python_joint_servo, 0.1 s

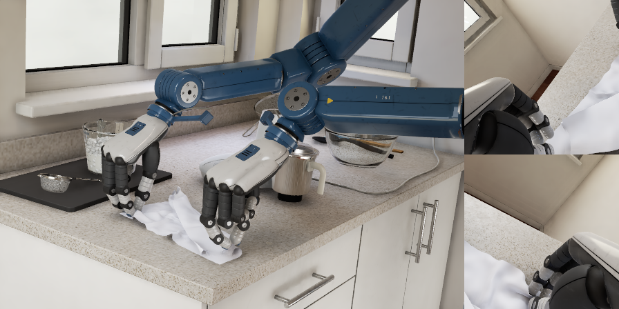R joints -18 41 19 92 42 -50 2, 531 -706 21, -2 0 -100, 97 -26 -2, 0, tips 22 54 177, 34 77 178, 8 73 178, -14 57 94, -30 55 84. L joints 47 -17 -89 62 14 -64 65, 588 -410 49, 0 0 -100, -90 44 0, 5, tips 21 -53 176, 33 -80 178, 9 -80 178, -14 -57 94, -30 -56 85. Torso joints 671. Camera 1674 309 532, -81 -54 -24, -57 82 8
right.servo_j([-0.319, 0.716, 0.332, 1.598, 0.741, -0.866, 0.039])
right.gripper.move(0.000)
right.move_thumb(0.022, 0.054, 0.177)
right.move_index(0.034, 0.077, 0.178)
right.move_middle(0.008, 0.073, 0.178)
right.move_ring(-0.014, 0.057, 0.094)
right.move_little(-0.030, 0.055, 0.084)
left.servo_j([0.828, -0.292, -1.558, 1.088, 0.248, -1.120, 1.139])
left.gripper.move(0.005)
left.move_thumb(0.021, -0.053, 0.176)
left.move_index(0.033, -0.080, 0.178)
left.move_middle(0.009, -0.080, 0.178)
left.move_ring(-0.014, -0.057, 0.094)
left.move_little(-0.030, -0.056, 0.085)
torso.move(0.671)

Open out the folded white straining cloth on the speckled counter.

right.servo_j([-0.327, 0.715, 0.342, 1.619, 0.734, -0.868, 0.047])
right.move_thumb(0.022, 0.059, 0.177)
right.move_index(0.034, 0.073, 0.178)
right.move_middle(0.008, 0.069, 0.178)
left.servo_j([0.828, -0.291, -1.557, 1.092, 0.248, -1.121, 1.140])
left.move_little(-0.029, -0.055, 0.085)
